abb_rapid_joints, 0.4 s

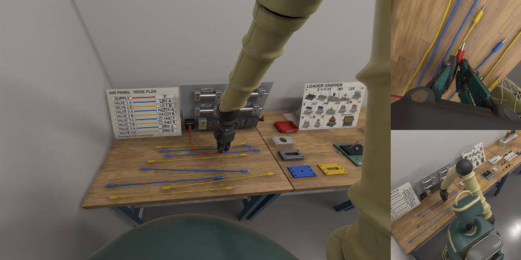R joints 153 -10 14 127 -4 -24 86, 566 -90 91, 3 -6 -100, -91 -42 0, 12. Torso joints 556. Head 6 43. Camera 133 8 610, 73 7 -68, 10 -100 0
MoveAbsJ [153.2,-9.7,13.7,127.3,-4.3,-23.9,86.0], vmax, fine, tool0;
g_MoveTo 11.6;
Set_torso [556.0];
Set_head [5.6,43.0];

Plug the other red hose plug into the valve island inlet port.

MoveAbsJ [152.2,-8.0,15.8,124.9,-11.0,-24.6,76.5], vmax, fine, tool0;
g_MoveTo 0.0;
Set_head [5.5,42.9];
